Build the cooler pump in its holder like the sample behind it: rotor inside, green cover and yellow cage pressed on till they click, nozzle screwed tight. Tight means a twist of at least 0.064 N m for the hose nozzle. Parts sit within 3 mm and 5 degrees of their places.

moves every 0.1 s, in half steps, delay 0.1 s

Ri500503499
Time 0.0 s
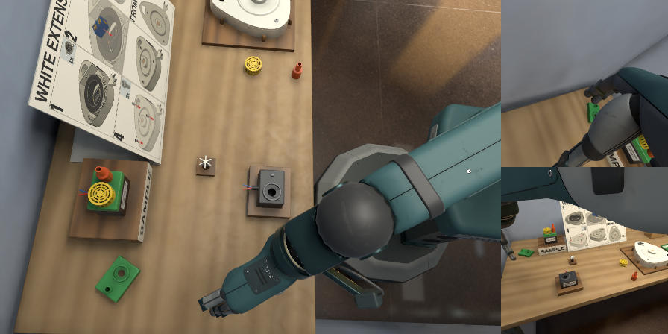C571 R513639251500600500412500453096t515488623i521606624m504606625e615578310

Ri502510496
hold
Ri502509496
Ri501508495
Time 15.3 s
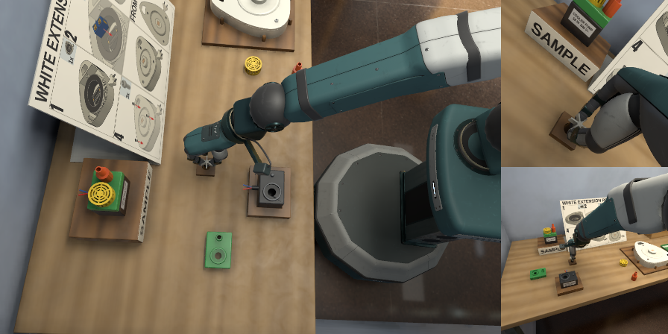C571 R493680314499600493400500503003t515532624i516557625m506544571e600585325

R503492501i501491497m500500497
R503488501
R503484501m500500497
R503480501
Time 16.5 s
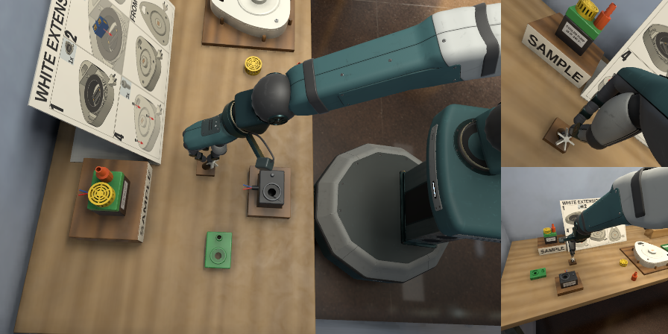C571 R494673314499600493400500503000t515537625i516554626m506543573e602583325

R503498501t500488500i499514500
Rt500479500i499522500
R507498502i499521499
R510500503
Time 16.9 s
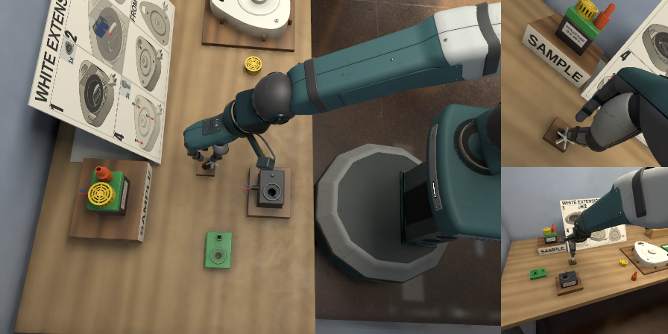C571 R494673314499600493400500503017t515524625i516569626m506544574e603582325

R510504503
R505508502
R503514501
R503522501
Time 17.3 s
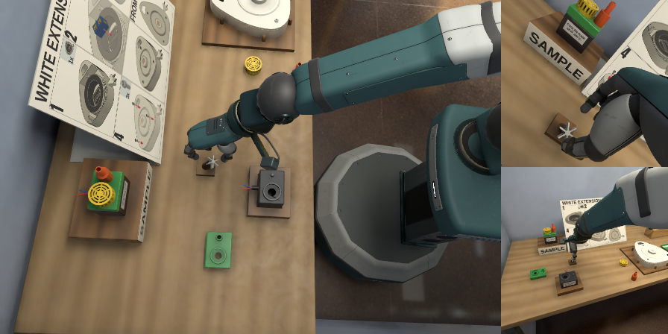C571 R496674314499600493400499504027t515518624i515576625m506544574e604582325

R501526502
R500526500
R500522500
R501516502500500500500
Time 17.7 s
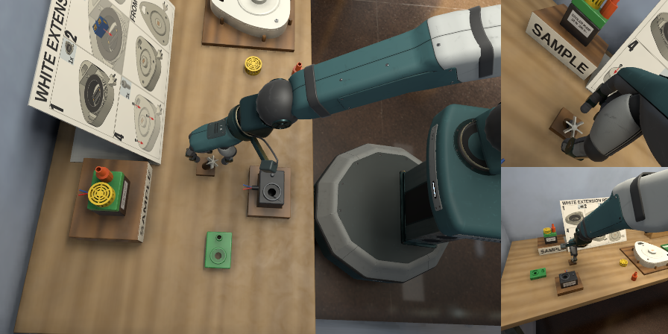C571 R496679314499600493400500504027t515518624i515576625m506544574e602583325

R501510502
hold
hold
R500500500t500502500i500499500
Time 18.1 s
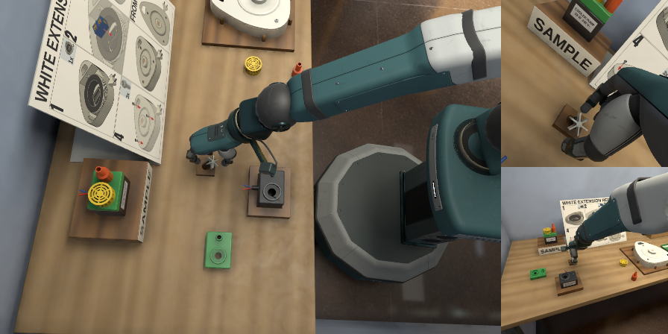C571 R496681315499600493400500504027t515518624i515576625m506544574e601584325

R496500500t500506500i500495500
R493500498
R493498498t500505500i500495500
R491496499t500504500i500495500
R490496497t500502500i500497500
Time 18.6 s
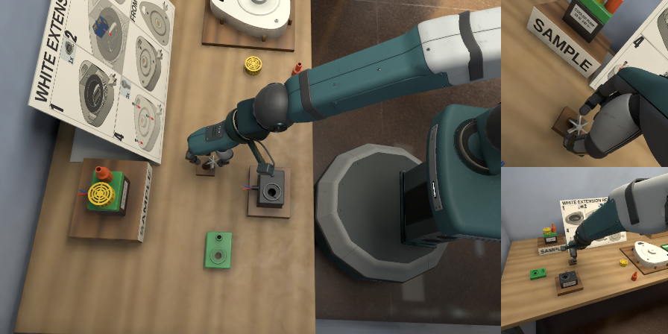C571 R495681314500600493400500504019t515523624i515572625m506544574e600584325

R492496496t500506499i501494499m500500498
R496496500t500502500i500498500m499500500
R498498501t500505499i500495499m500500499
Rt499498500i499502500m500500501
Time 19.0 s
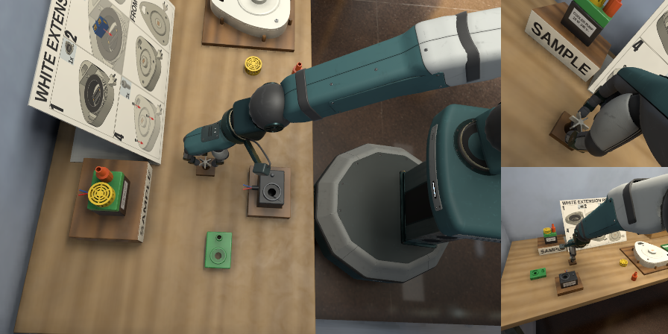C571 R493680314500600493400500503012t516528624i516566625m506543573e599585325

Rm500500501
R500500500t500497501
hold
Rt500504500i500497500
R498500501t500506500
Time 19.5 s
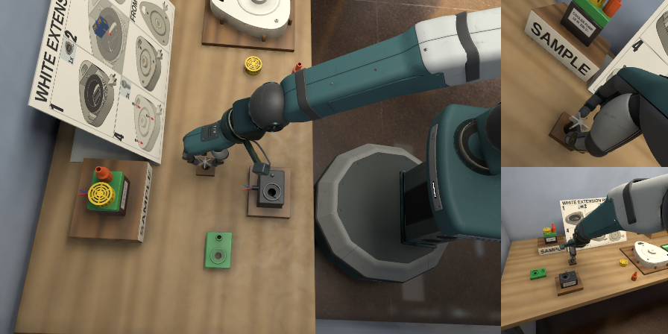C571 R493680314500600493400500503014t515526624i515568625m506543574e599585325

R497500499t500506500i500497501
R497500499t500504500i500497500
Rt500504500i500495500
Rt500499500i501494500
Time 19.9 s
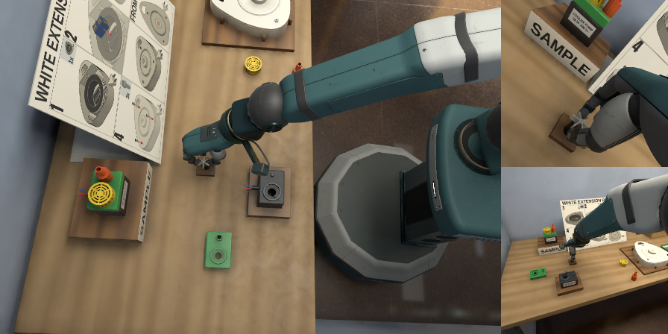C571 R492680314500600493400500503007t515532625i515565626m506543574e599585325

hold
Rt500502499i500498499
Rt501508498i500496498
Rt501512497i501493498m500500497
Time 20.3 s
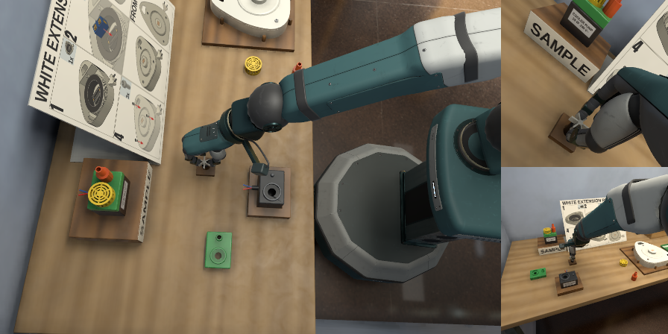C571 R492680314499600493400500503006t515530625i516561626m506543574e599585325

Rt501513496i501490497
Rm500500497
Rt500509498m500500497
Rm500500497
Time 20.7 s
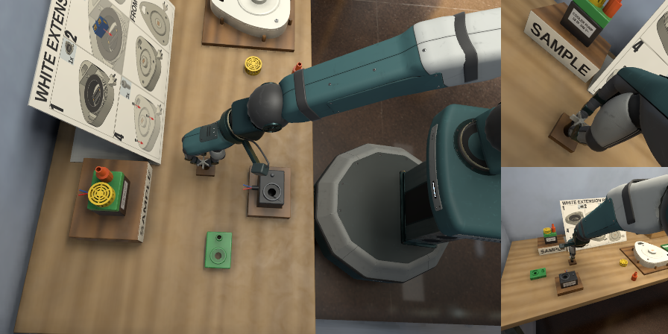C571 R492680314500600493400500503000t516536623i516559625m506544571e599585325

R503500501m500500497
R504500500
Rt501509497i501492497m500500497
hold
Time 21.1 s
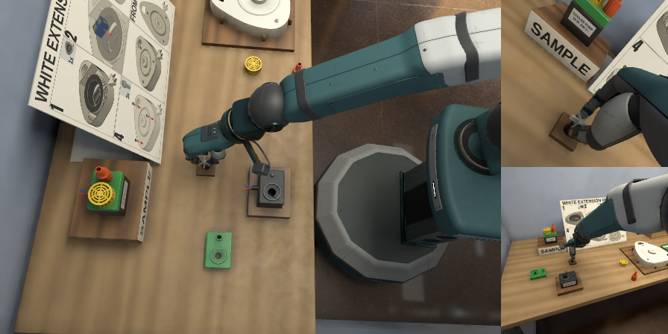C571 R493680314500600493400500503001t515535624i516559625m506544568e599585325

R501496502m500500497
R503494501
R503492501m500501498
R501488502
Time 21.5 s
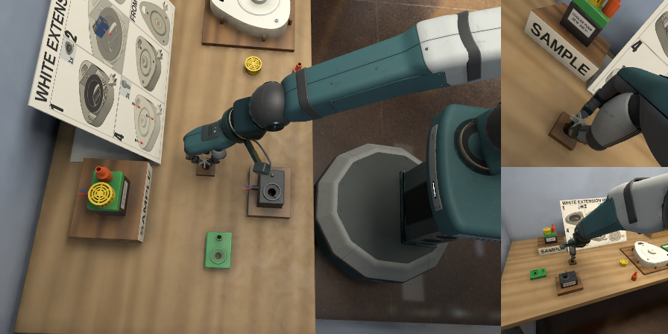C571 R493679314499600493400500503001t515536624i516559625m506544564e600585325

R501482502
R500478500
R500476500
R500476500
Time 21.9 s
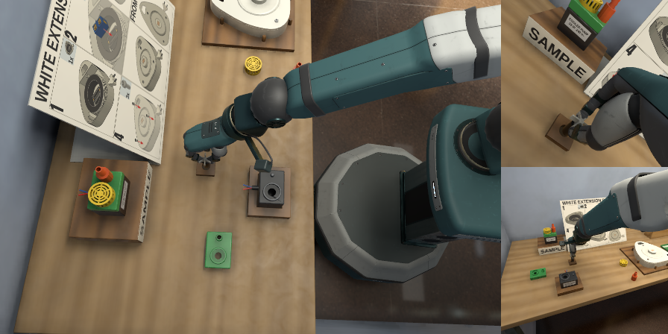C571 R493675314499600493400500504001t515536624i516559625m506545563e602583325

hold
R500494500
hold
hold
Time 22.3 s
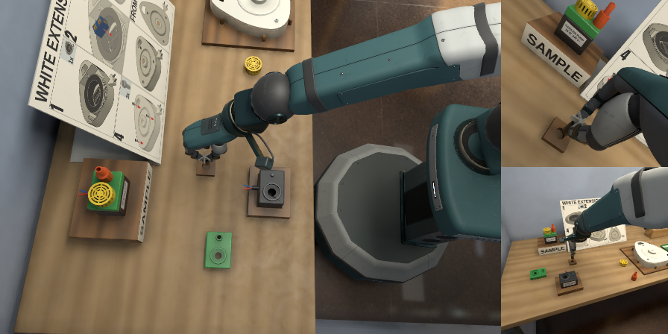C571 R493673314500600493400500504001t515536624i516559625m506545563e602583325

R516490492500498500500
R538480482500496500500
R559470470502492499500
R571464461502490499500
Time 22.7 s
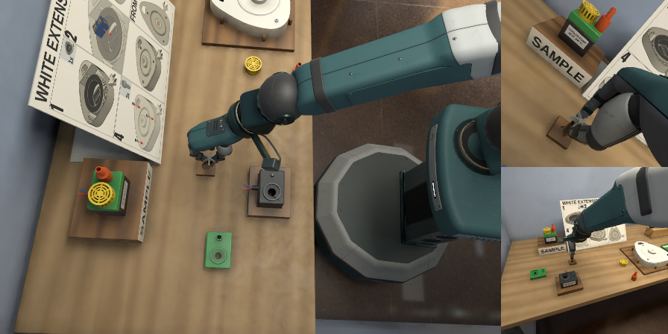C571 R497671312499600493400500502001t515536624i516559625m506545563e606581325

R580462458499490498500
R587462457499490498500
R587468459499490498500
R582478461499490498500
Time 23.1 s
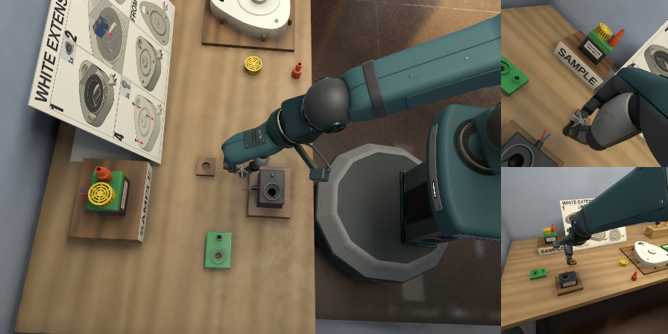C571 R517662303500600493400499493001t515536624i516559625m506545563e627572324

R559498470499492498500
R535516480
R515516488499498498500
hold
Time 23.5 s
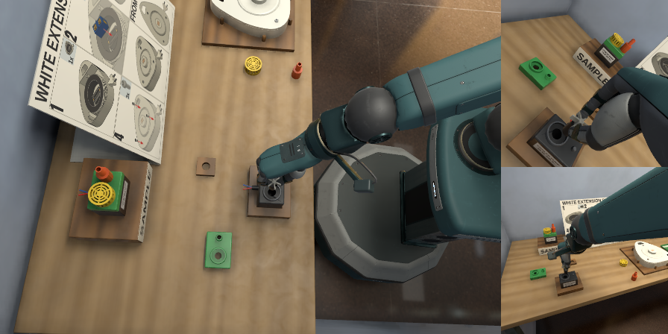C571 R527662298500600493401500489001t515536624i516559625m506545563e633570325

hold
hold
R497502499
R497506497
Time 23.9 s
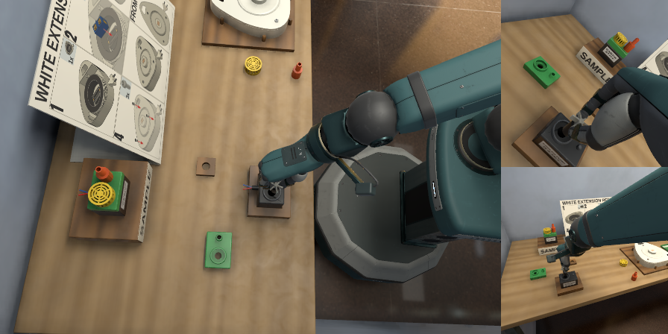C571 R528662297501600493401500489001t515536624i516559625m506545563e633570325

R497510497
R499512498
R500514500
R500514500
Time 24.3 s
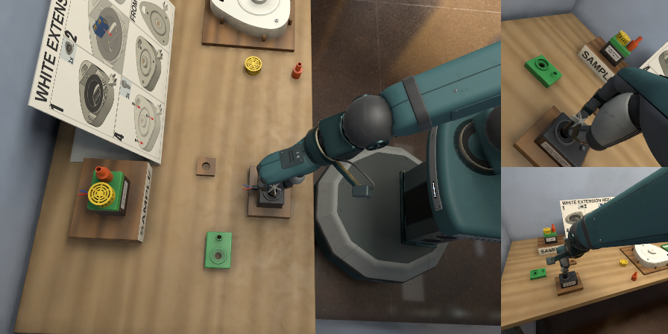C571 R528665297501600493401500488001t515536624i516559625m506545563e631571324

R500516500
R501518502
R501518502t502509497m500500499
R500516500
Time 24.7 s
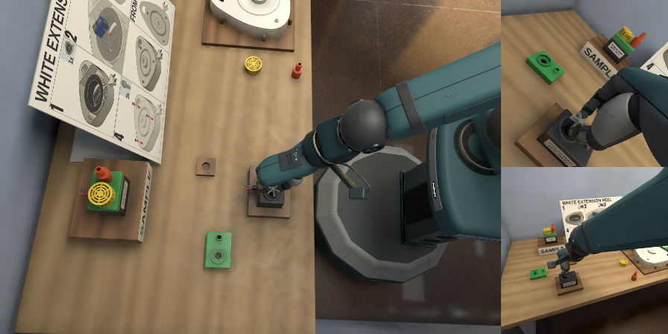C571 R527669297501600493401500488001t515536624i516560625m506545563e629571324

R500512500
R500510500
R500508500
R500506500
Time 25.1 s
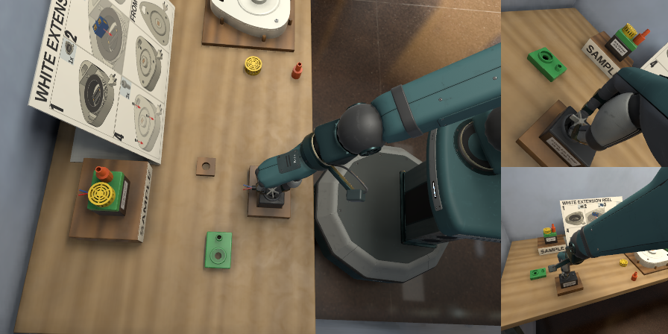C571 R527671297501600493401500488001t516536624i516560625m506545563e628572324

R500504500
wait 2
Rt501505499i501496499
Rt500501500i500500501
R500502500t500498500i500502500
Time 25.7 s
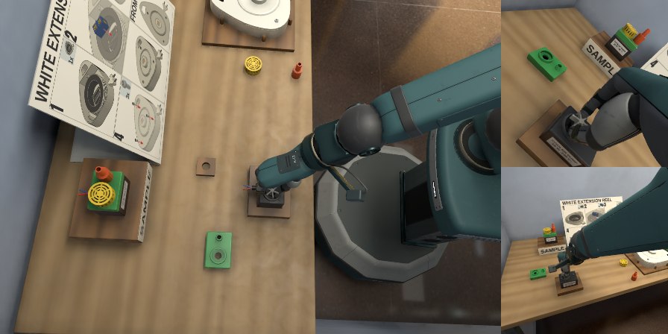C571 R527671297501600493401500489001t516536624i516559625m506545563e628572324

Rt500495500i500505500
Rt500487500i499512500m500500502
Rt500484501i499516501m500497504
Rt500482501i499518501m500500505
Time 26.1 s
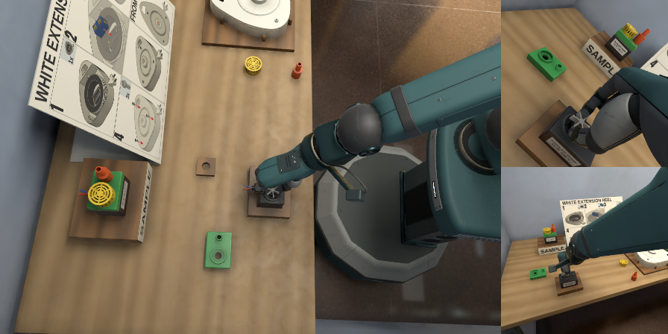C571 R527671297501600493401500489005t515533623i516561624m506545564e628572324

Rt500484501m500500506
Rt500498500i500499500m500500506
Rt500503500m500500506
Rm500500504
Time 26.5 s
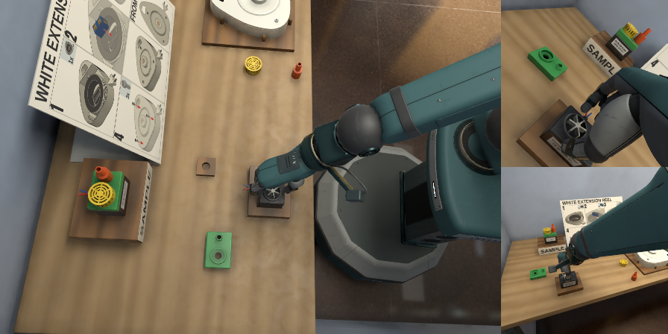C571 R527672297501600493401500488025t515519624i515574625m506543572e628572323

Ri500498500
Rt500501500
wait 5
R500496500
R500490500
R500484500
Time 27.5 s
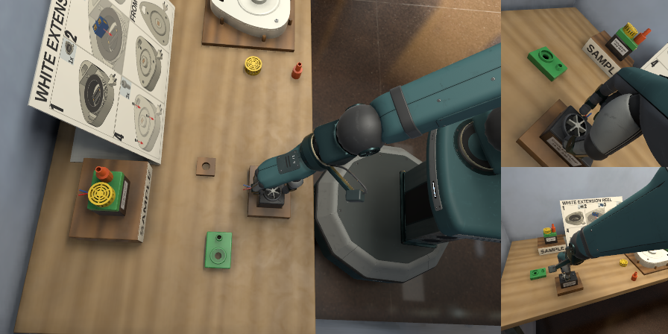C571 R527671297501600493401500488022t515521624i515573625m506544574e628572324

R500478500
R500480500
R500490500
hold
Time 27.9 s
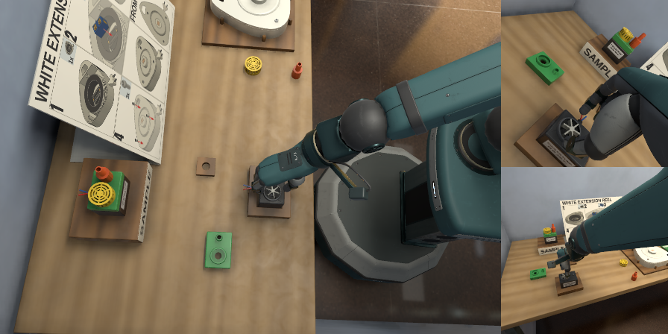C571 R527667297501600493401500488022t515521624i515573625m506544574e630571324

hold
hold
R482490481496502500500t500487500i500513500
R462482461491506499500t500483500i500518500
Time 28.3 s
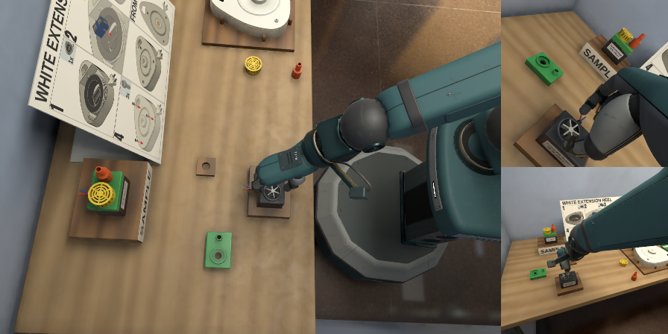C571 R527667296501600492401500489023t515520624i515573625m506544574e630571324

R440494441487510500500
R424510426481512501500
R415528420481514501500t500497500
R422540422481512501500
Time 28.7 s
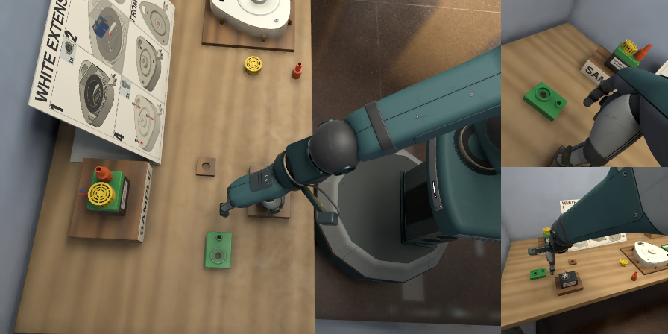C571 R510668280501598480400500498048t515504624i515590625m506544574e614577318

R444544440485510501500
R466540459490506502500
R484524480
R495508493
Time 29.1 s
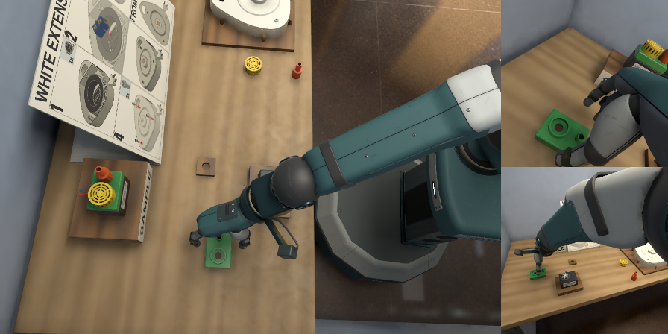C571 R501676270500596472400500503049t515503624i515590625m506544574e604583313

hold
hold
R502516499
R502530499
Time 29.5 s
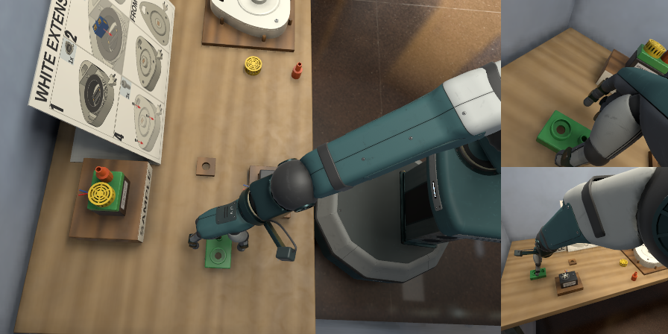C571 R501677270499596472400500502049t515503624i515590625m506544574e603584312

R502532499
R502528499
R502526499
R500524500
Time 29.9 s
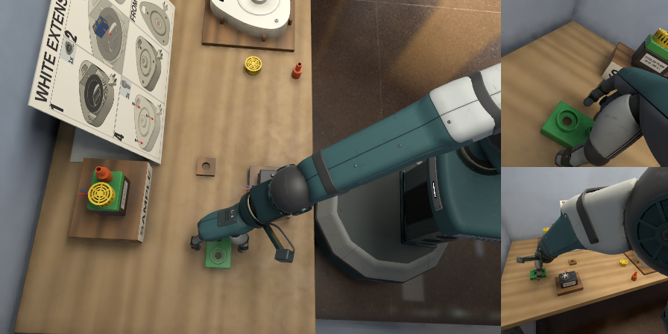C571 R502683270499596472400500502049t515503624i515590625m506544574e601585312

R498514501
hold
R500500500
hold
Rt500507500i500493500
Rt500502500i500498500
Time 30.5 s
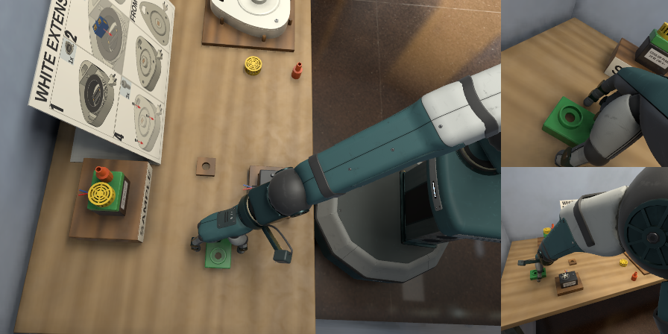C571 R501685270499596472400500502048t515503624i515590625m506544574e600587311

Rt500506500i500494500m500500499
Rt500504500i500495500m499500500
Rt500505500i500494500
Rt500504500i500495500m500500501
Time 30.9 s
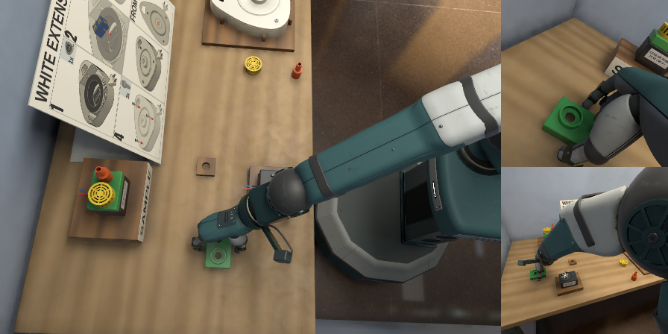C571 R501685270499596472400500502039t515509624i515583625m506544574e600586311

Rt500504500i500496500
Rt500503500
Rt500501500
R501500497502496499500t500504500i500495500m500500498
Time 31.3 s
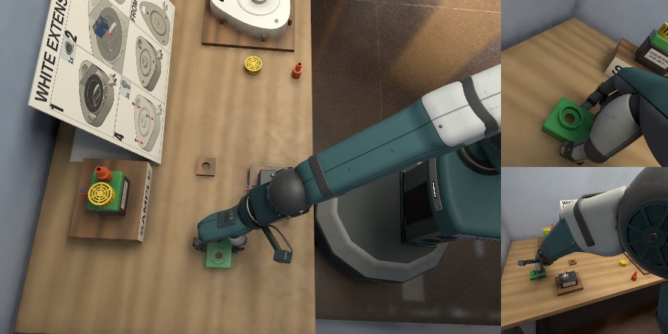C571 R501685270499596472400500502033t515513624i515579625m506544575e600586311

R501500497506492500500t500508499i500491499m500500497
R499500498511486500500t501510499i501490499m500500497
R497500499515482501500t501511499i501489499m500500497
R499500496513484501500t500509499i501491499m500500497
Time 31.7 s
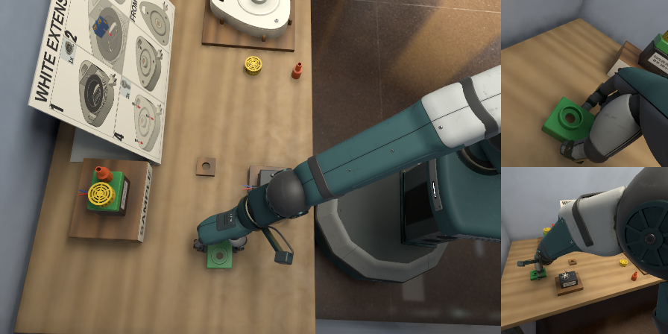C571 R502685270501597477400500496031t515514624i515577625m506544572e600587311

R501500497509488501500t500507499i501493499m500500497
R499500498504494500500t500505500i501495500m500500497
R499500498502498499500t500504500i500496500m500500497
R500500500t500503500m500500499
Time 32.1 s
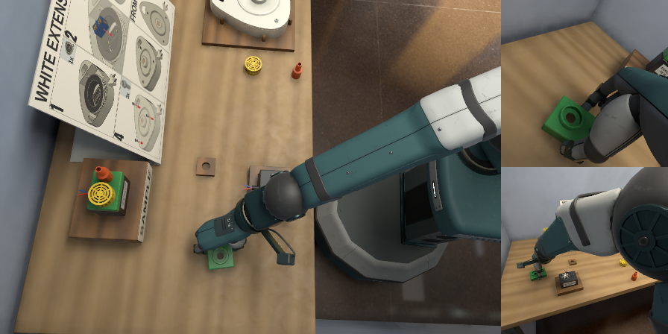C571 R501685269502599484401500487031t515514624i516577626m506544568e599587310

Ri500497500m500500501
Rt500503500m500500502
Rt500502500i500498500m500500503
Rt500508499i501492499
Rt501517498i502483497m501500500
Rt502527495i503474494m500500497
Rt502528494i503474493
